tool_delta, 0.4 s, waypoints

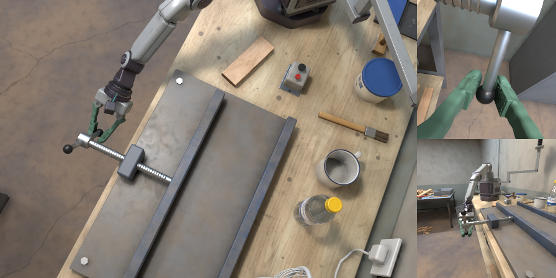R -226 1078 296, -45 54 -71, -86 -5 51, 14. Camera 1949, 6 96 26, 100 -6 0

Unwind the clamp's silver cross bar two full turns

R499499506499499500514
